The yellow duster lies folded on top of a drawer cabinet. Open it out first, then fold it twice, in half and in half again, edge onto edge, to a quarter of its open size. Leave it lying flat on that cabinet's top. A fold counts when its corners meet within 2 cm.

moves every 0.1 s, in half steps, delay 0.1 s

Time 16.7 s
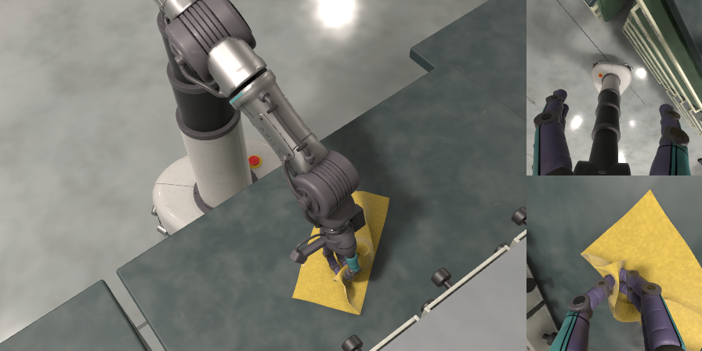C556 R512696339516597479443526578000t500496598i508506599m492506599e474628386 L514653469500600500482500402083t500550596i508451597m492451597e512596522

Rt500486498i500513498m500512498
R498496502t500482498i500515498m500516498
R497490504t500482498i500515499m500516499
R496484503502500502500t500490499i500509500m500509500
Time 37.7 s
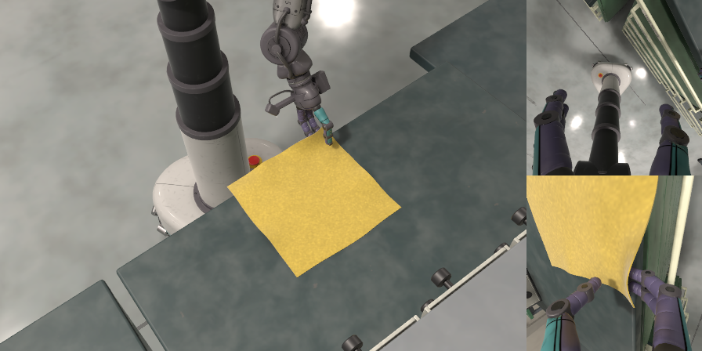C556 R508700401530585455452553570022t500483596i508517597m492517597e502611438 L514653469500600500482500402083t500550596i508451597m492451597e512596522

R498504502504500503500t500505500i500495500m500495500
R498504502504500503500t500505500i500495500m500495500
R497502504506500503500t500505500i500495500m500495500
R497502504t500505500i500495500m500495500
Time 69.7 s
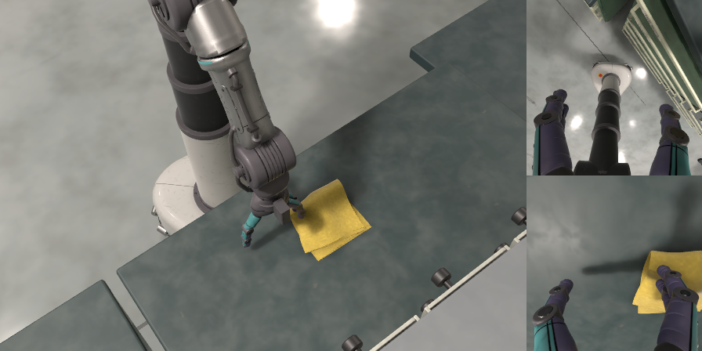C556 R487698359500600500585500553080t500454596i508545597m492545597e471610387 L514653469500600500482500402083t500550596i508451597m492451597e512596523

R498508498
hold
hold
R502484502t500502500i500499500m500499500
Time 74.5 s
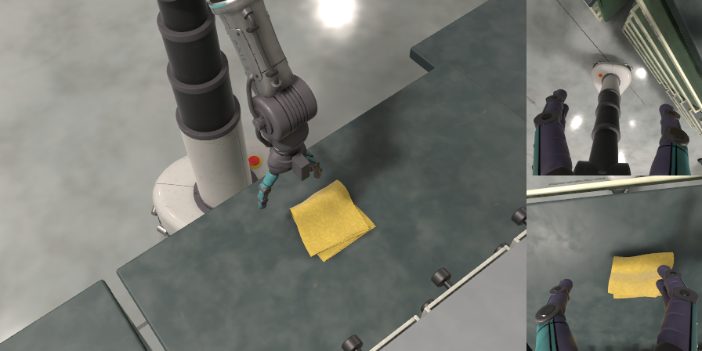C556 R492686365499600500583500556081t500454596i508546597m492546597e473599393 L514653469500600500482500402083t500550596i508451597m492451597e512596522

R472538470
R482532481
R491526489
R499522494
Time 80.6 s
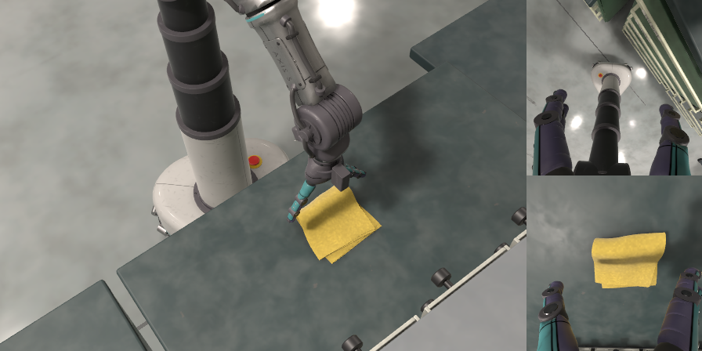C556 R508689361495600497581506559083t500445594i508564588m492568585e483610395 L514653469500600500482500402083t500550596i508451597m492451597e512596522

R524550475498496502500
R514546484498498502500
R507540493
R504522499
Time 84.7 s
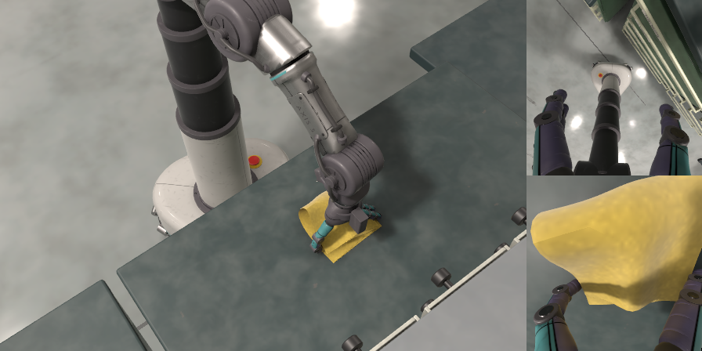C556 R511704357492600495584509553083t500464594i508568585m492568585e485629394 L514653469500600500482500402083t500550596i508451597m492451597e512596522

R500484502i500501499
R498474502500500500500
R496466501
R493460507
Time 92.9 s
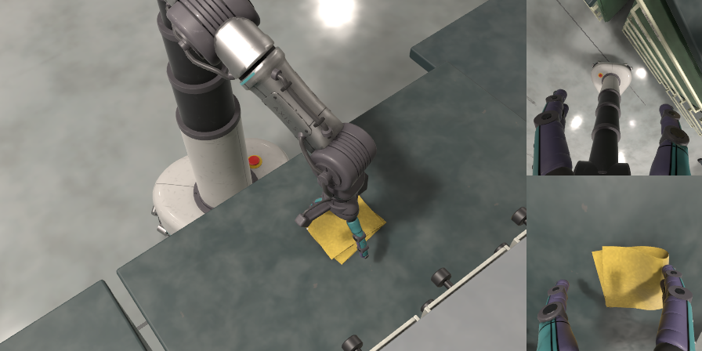C556 R511693354500600500439500579083t500450596i508550597m492550597e476622387 L514653469500600500482500402083t500550596i508451597m492451597e512596522

hold
R499500496
R499502494
R501506496
R500510498
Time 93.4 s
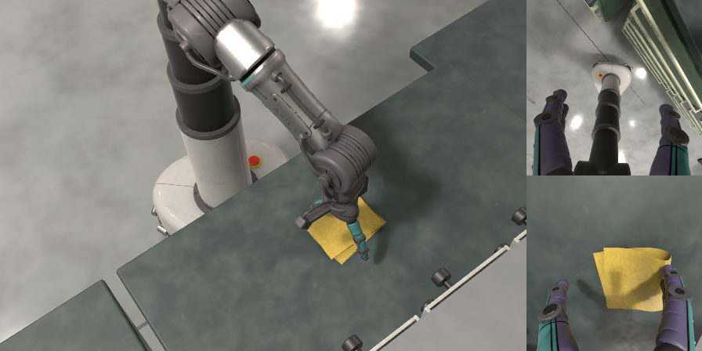C556 R511693354500600500439500580083t500450596i508550597m492550597e476623387 L514653469500600500482500402083t500550596i508451597m492451597e512596522

R500512500
R500512500
R500512500
R500512500
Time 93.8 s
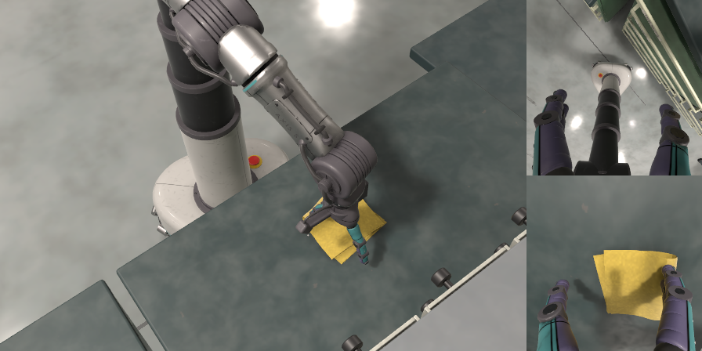C556 R511696353500600500439500579083t500450596i508550597m492550597e477626387 L514653469500600500482500402083t500550596i508451597m492451597e512596522

R500512500
R500512500
hold
hold
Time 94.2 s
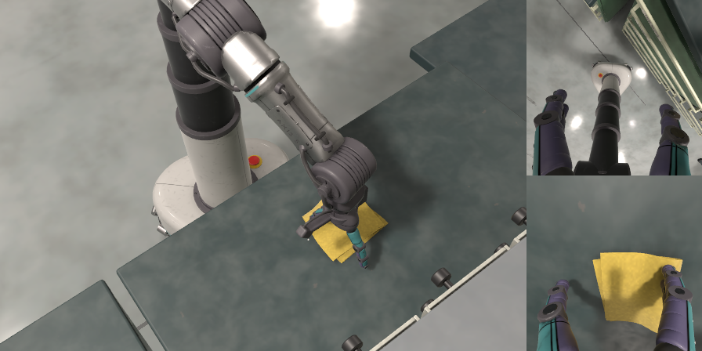C556 R511699353500600500439500579083t500450596i508550597m492550597e477628388 L514653469500600500482500402083t500550596i508451597m492451597e512596522

R500500500
hold
hold
R500494500
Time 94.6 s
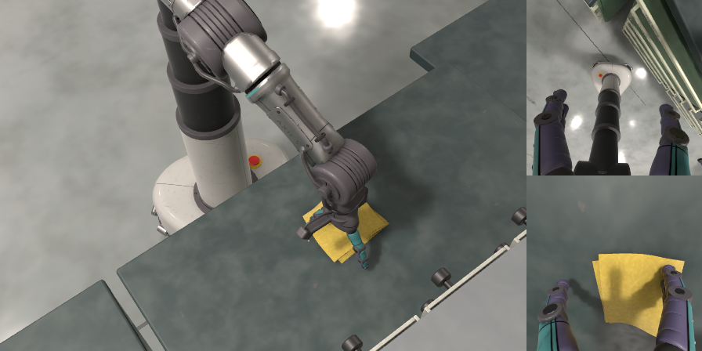C556 R511699353500600500439500579083t500450596i508550597m492550597e477629388 L514653469500600500482500402083t500550596i508451597m492451597e512596522

R500490500
R500490500
R500488498
R500486498
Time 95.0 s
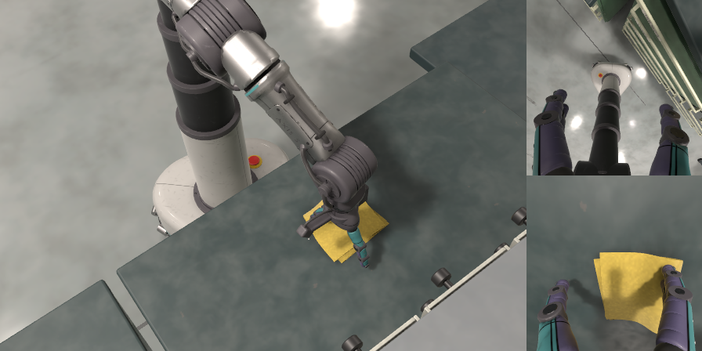C556 R512697353500600500439500580083t500450596i508550597m492550597e477627388 L514653469500600500482500402083t500550596i508451597m492451597e512596522

R498482500
R494474503
R489464505
R479452509
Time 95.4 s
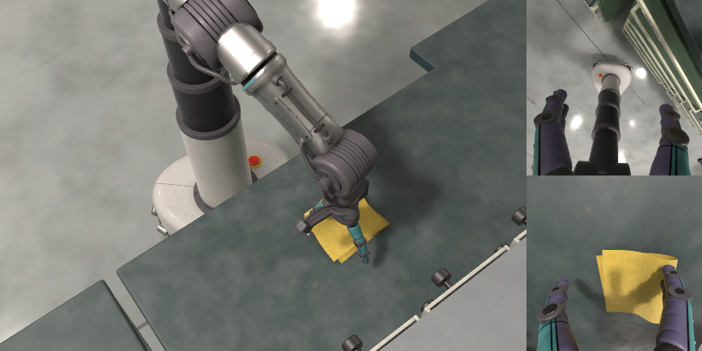C556 R511692353500600500439500580083t500450596i508550597m492550597e475621386 L514653469500600500482500402083t500550596i508451597m492451597e512596522

R464446513
R451442518
R449446519
R466466514
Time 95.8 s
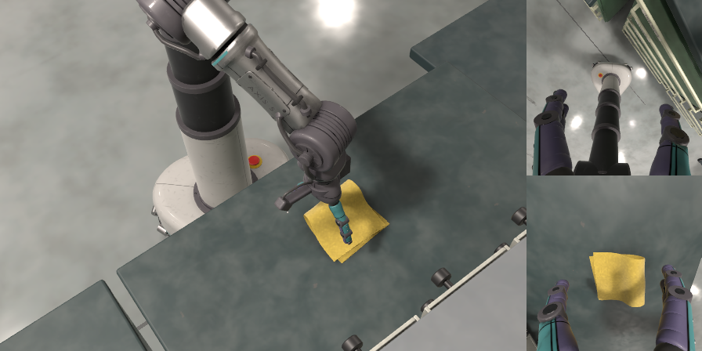C556 R502680356500600500439500580083t500450596i508550597m492550597e464605385 L514653469500600500482500402083t500550596i508451597m492451597e512596522

hold
hold
hold
hold
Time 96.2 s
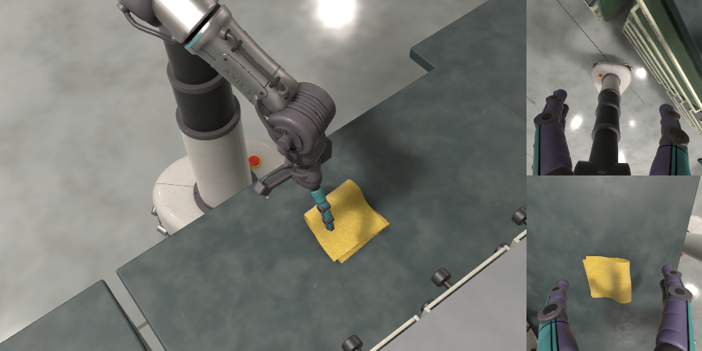C556 R500678357500600500439500580083t500450596i508550597m492550597e462604385 L514654469500600500482500402083t500550596i508451597m492451597e512596522

hold
hold
hold
hold
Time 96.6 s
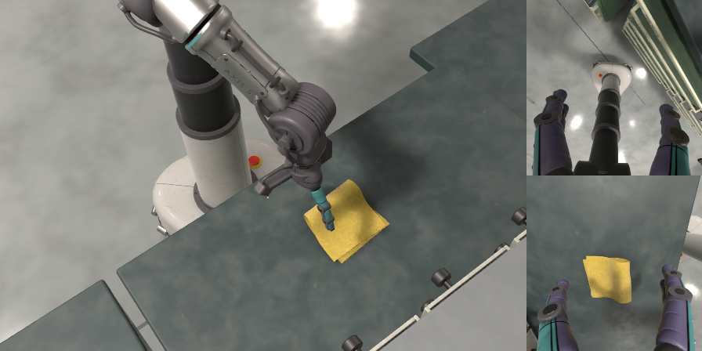C556 R500678357500600500439500580083t500450596i508550597m492550597e462604385 L514653469500600500482500402083t500550596i508451597m492451597e512596522

hold
hold
hold
hold
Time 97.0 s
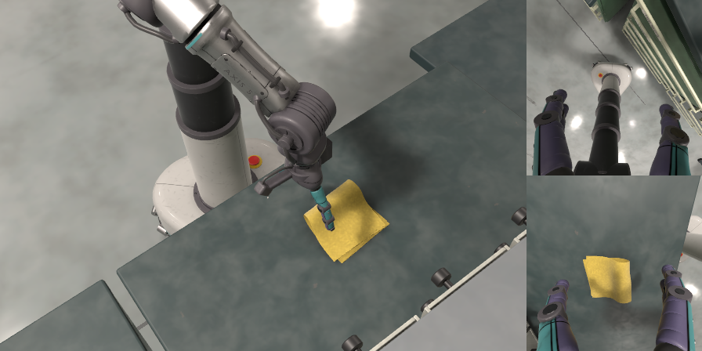C556 R500678357500600500439500580083t500450596i508550597m492550597e462604385 L514653469500600500482500402083t500550596i508451597m492451597e512596522

done
